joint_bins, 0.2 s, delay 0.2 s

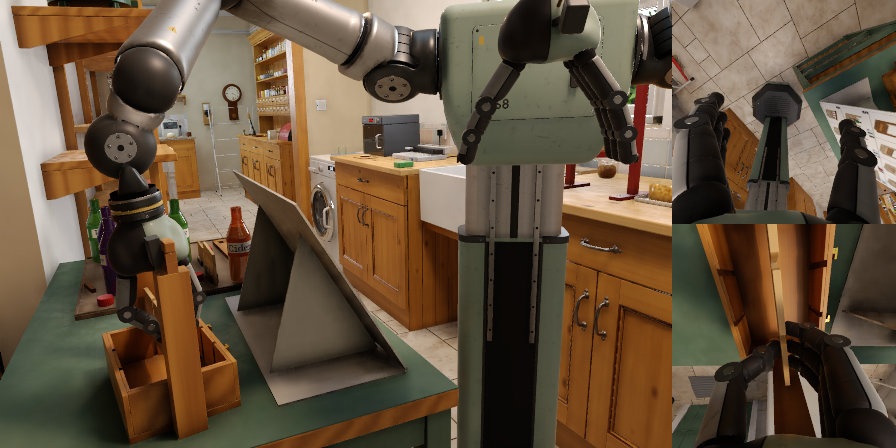R joints -50 134 12 88 -45 34 -9, 515 -483 963, -7 8 -99, -69 72 11, 0, tips 0 -10 143, 23 7 146, 0 7 146, -23 7 146. L joints 128 3 -105 90 -77 37 -94, 484 -42 1176, 0 0 -100, 0 -100 0, 126, tips 0 76 145, 23 -74 147, 0 -74 147, -23 -74 147. Torso joints 781. Base. Camera 1036 -131 1227, -95 -23 -23, -22 97 -5

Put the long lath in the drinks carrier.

118 128 130 125 134 124 129 0 128 128 128 128 128 128 128 128 128 128 128 128 128 128 128 127 128 128 128 255 128 128 128 128 128 128 128 128 128 128 128 128 128 128 128 128
